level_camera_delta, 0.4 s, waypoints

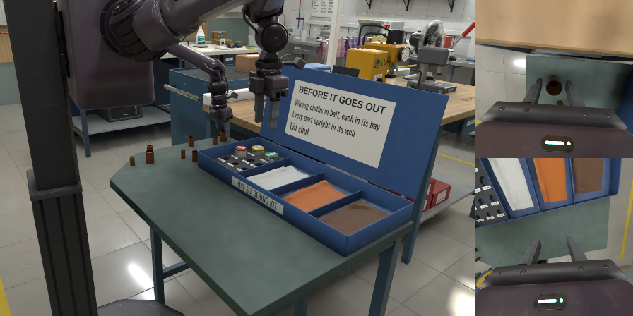R 81 280 952, -1 100 0, 49 0 -87, 53. L -43 524 1586, 14 98 10, 61 0 -80, 47. Base. Camera 562, 1 37 93, 100 -3 0

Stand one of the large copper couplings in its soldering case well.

R500500500 L499500500501500501493 B500500500
